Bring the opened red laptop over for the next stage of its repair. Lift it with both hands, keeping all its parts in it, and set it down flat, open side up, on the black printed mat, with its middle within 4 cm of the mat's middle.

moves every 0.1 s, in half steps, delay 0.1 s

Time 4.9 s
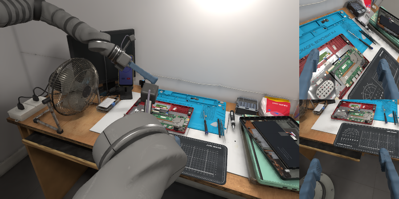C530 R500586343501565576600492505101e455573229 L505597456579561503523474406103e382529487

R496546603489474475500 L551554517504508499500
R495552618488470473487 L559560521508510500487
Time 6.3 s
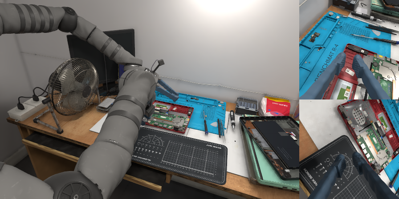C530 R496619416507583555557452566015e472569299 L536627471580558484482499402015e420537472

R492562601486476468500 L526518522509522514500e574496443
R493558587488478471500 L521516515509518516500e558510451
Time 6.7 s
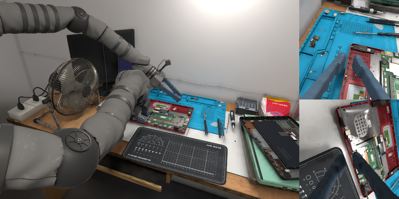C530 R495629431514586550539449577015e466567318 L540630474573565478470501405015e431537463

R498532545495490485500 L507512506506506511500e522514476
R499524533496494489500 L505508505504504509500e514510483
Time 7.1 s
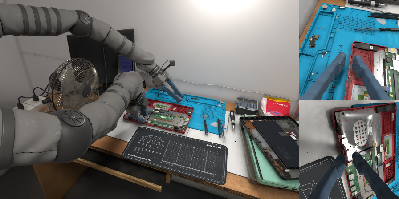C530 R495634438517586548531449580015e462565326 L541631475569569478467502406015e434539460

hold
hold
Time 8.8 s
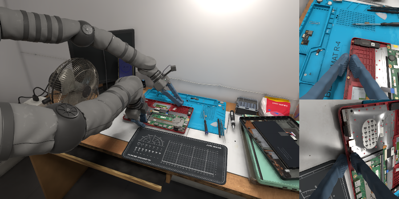C530 R494641437517589543531454583005e458565331 L542638473568570476465501406000e436548456

hold
hold
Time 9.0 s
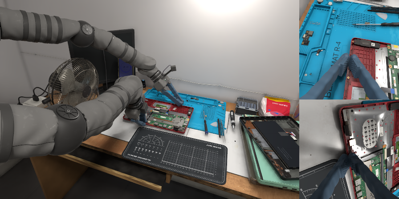C530 R494640436517589543532454583000e458565331 L542638473568570476466501406000e436548456

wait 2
R502502502 L502502502500500500500
hold
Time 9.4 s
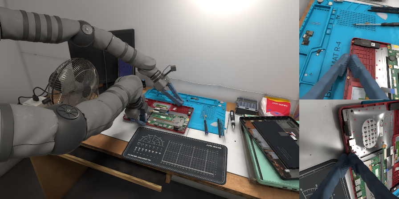C530 R494640436517589543532454583000e458565331 L542638473568569476466501406000e436548456

hold
hold
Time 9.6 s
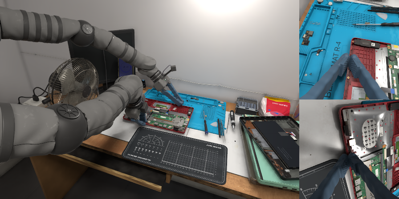C530 R494640436516589543532454583000e458565331 L542638473568570476465501406000e436548456

R500500500 L500502500
hold
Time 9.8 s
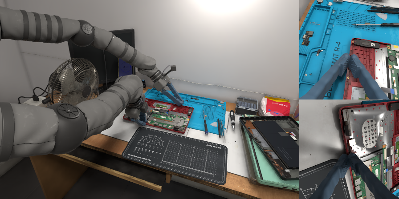C530 R494640436517589543532454583000e458565331 L542637473568569476465501406000e436547456

hold
hold
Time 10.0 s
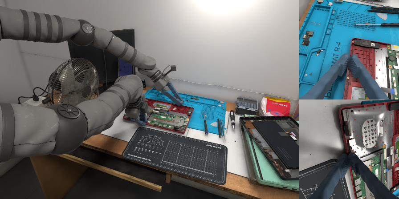C530 R494640436517589543531454583000e458565331 L542637473568569476466501406000e436547456

L500500500
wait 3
R500500500500500500514 L500502500500500500514
R500500500500500500504 L500502500500500500506
hold
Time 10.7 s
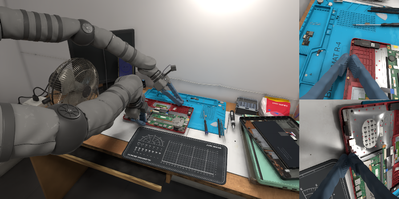C530 R494640436517589543531454583000e458565331 L542637473568569476466501406000e436547456

hold
hold
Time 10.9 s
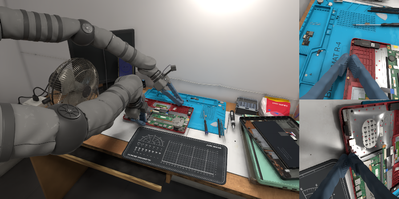C530 R494640436517589543531454583005e458565331 L542637473568569476466501406002e436547456

hold
hold
hold
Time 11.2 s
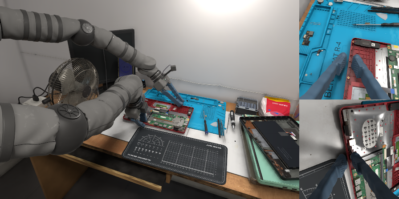C530 R494640436517589543531454583010e458565331 L542637473568569476466501406011e436547456

hold
Re503490503
Re507482504
R502504500e507478506 L500504500
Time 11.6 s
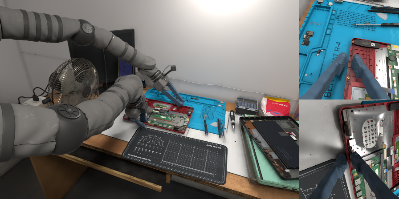C530 R494640437517589543531454583010e459564331 L542637473568569476466501406011e436547456

R501516504500500502500e497484516 L498512500
R503522507 L496520501502500502500
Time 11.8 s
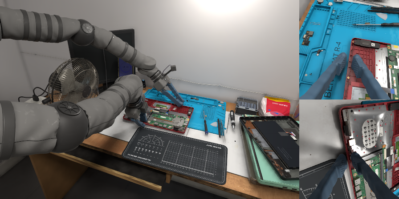C530 R494640437517589543531454583010e459563331 L542637473568569476466501406012e436547456

R501522506 L494524501
L494526501
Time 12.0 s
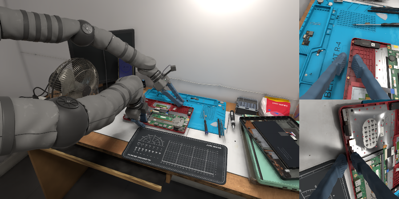C530 R495641437516589543532454583010e458562333 L542638473568569476466502406011e436548456

R502522502
L496526499
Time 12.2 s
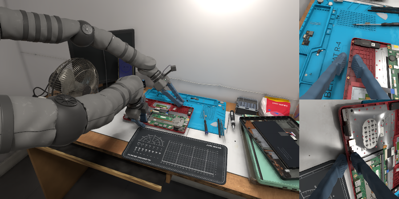C530 R495641437516589542532455583009e458561333 L542638473568570476466502406011e436548456

hold
hold
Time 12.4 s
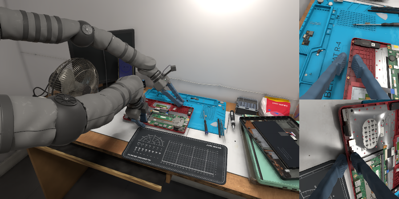C530 R495641437516589542532455583009e458561333 L542638473568569476466501406011e436548455

hold
R500516500500502500503 L496518501500502502496
R500512500498502500491 L496512499498504502488
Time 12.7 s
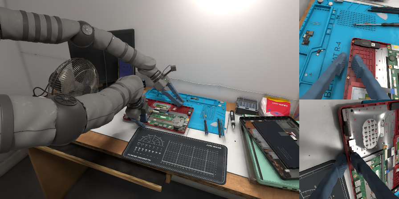C530 R495641437516589542532455583009e458561333 L542638473568569476466501406011e436548455

hold
L497510505
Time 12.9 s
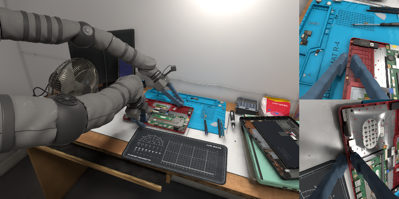C530 R495641437517589541532455584009e458561334 L542638473567569474465500407000e436549455

L498510502502502502500
hold
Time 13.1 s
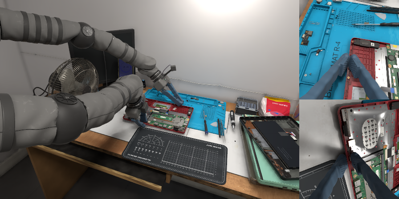C530 R495641437517589541532455583007e458561333 L542638473567569474464500407000e436549455

hold
hold
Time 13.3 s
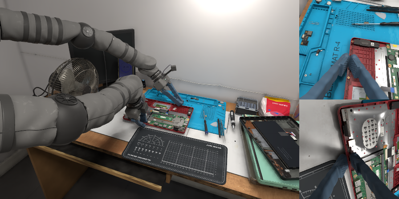C530 R495641437517589542532455583006e458561333 L542638473567570474464500407000e436550455

hold
R500504500500498502500 L498504500
R500498500 L500498500
R500490500 L500488500
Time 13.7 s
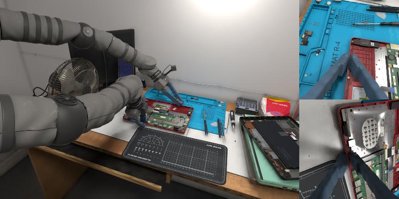C530 R495641437517589542532455583006e459561333 L542638473567570474464500407000e436549455

R500480500 L500478500
R504474501 L499472496
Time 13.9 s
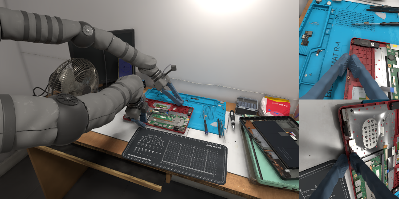C530 R494640437516590541532456584000e459561333 L542637473567570474464500407000e436548455

R501466496 L501466496
R502468490 L501468494
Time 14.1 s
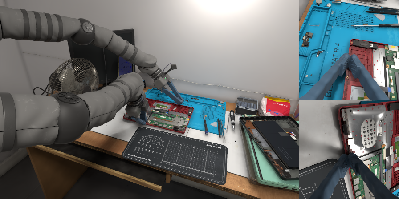C530 R495637437516590542532455584000e461559332 L542634473567570474464500407000e436543457

L501478494
R501490496
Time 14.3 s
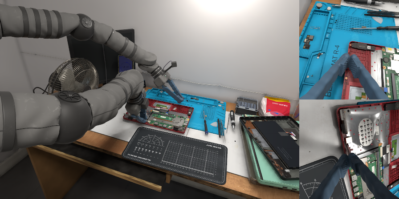C530 R495635436516589542532455584000e462558330 L542632472567570474464500407000e435540458

hold
hold
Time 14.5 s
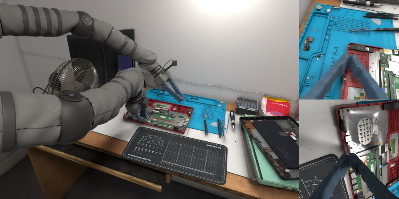C530 R495634436516589542532455584000e463558330 L542631472567570474464500407000e435540458

R500500500500500500514 L500500500502502498500
R504500499502500498509 L497500503513512497500
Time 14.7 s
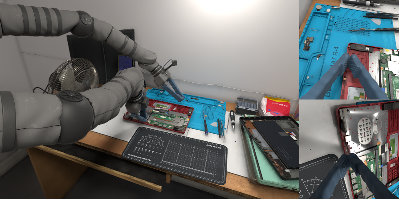C530 R495634436516590542532455584000e463558330 L542631472566570474464500407000e435540458

R508500500504500499517 L494500509526526491500
R515500497507500497500 L491500514544546485500
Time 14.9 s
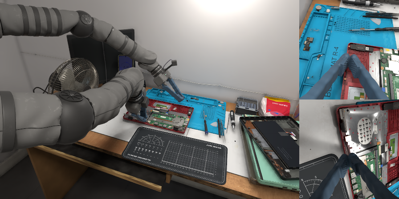C530 R495634436516589542532455583000e463558329 L542631472566570475460504408000e435539459

R519500498507500497525 L486502519560562478500
R523500497509500496500 L483504523571572475500
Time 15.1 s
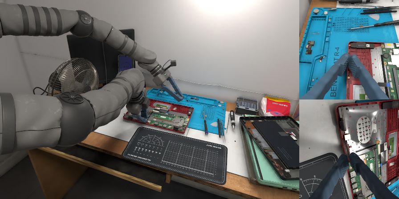C530 R497634436517588544531453582024e464559328 L541631474566571475449518416000e434540460

R523500497509500496500 L482506525575576474500
R524500495511502496500 L482510525575578474500
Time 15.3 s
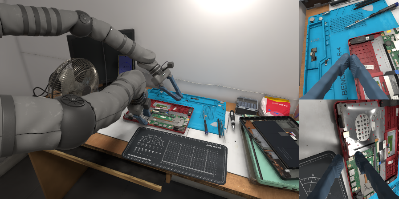C530 R498634435518587545531451582025e464559328 L540631475566571475438534429000e433540461

R523500497511502496500 L485512523575578474500
R524500495509502496500 L482516525575576474500
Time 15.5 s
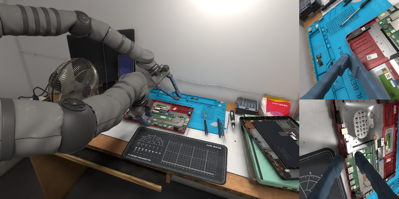C530 R500634435519585548531448580025e465560325 L538632477566571476426556462000e431541463

R523500497509500496500 L485518523571570477500
R517502498507500497500 L486520517558558480500
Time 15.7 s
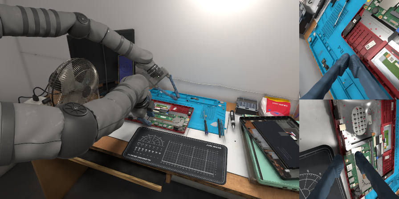C530 R502634435520584551531445578025e466561323 L537633480567571477426567492000e429543464

R515502499506500499500 L491516514542542485500e498512500
L494512507524524491500
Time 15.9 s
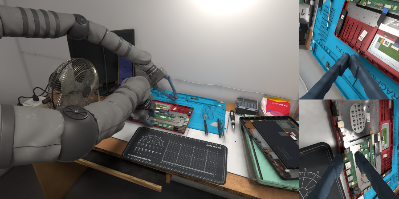C530 R504634434521583552530444577025e466562322 L536635481567571478431570516000e428544464

hold
hold
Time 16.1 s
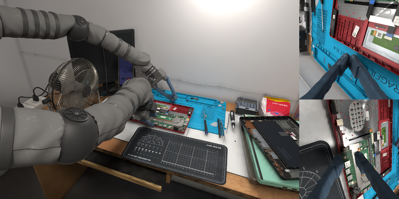C530 R505634435521582553530443576025e466562322 L535636482567571478433571524000e429544464

hold
hold
R500512498 L500510500
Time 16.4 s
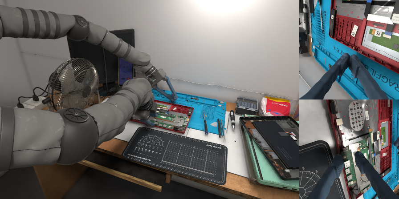C530 R505634435521582553530443576025e466562322 L535636482567571479434571526000e429544464

R500520498 L500520500
R500524500 L500524500
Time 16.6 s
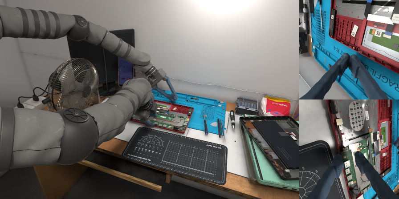C530 R505635434521582553530443576025e465563322 L535637482567571479434570526000e429546463

R500520500 L500520500
R500512502 L498512498
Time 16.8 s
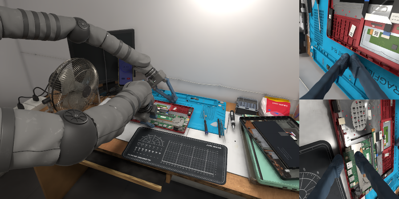C530 R505637434521582553530443576025e464564323 L535639482567571479434570526000e429548462

R502506502 L499506494
R502500509 L498502489
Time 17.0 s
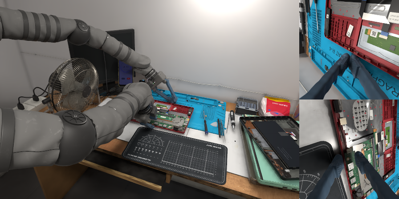C530 R505638435521582553530443576025e464564323 L535640482567571479434571526000e429548462

R501498513 L497504485
R501498515 L498506483
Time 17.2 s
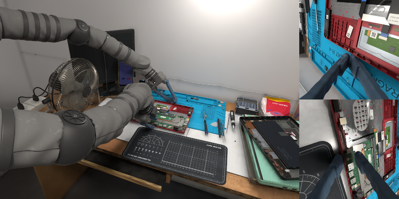C530 R505638435521582553530443576025e464564325 L535640481567571479434571526000e429547463

R501498515 L498506481
R500498516
